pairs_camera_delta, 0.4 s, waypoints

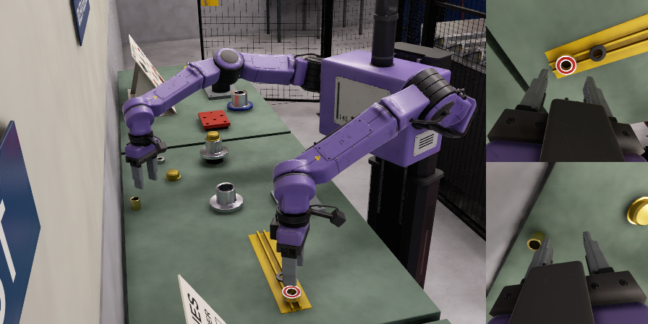R -285 53 1514, 2 89 45, 51 -39 76, 50. L 106 226 1082, 4 90 44, 30 -43 85, 58. Base. Camera 766, -4 -90 -44

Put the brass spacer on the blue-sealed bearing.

R: position x=-14 y=+28 z=-52 rotation rx=+6.0 ry=-21.5 rz=+6.3 | L: position x=+0 y=+0 z=+0 | base forward=+0 left=+0 turn_left=+0.0
